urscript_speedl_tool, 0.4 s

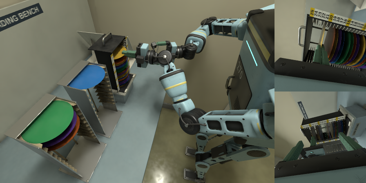R 77 434 695, -100 0 -6, 0 100 0, 110. L -81 376 622, -95 0 32, 0 100 0, 0. Base. Camera 694, -3 73 68, 100 4 0

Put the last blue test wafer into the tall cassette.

speedl(in_tool([0.000, 0.000, 0.000, 0.00, 0.00, 0.00]), a=5) # right
rq_move(0) # right
speedl(in_tool([0.000, 0.000, -0.007, 0.00, 0.00, 0.00]), a=5) # left
rq_move(220) # left
set_base([0.000, 0.000, 0.000])
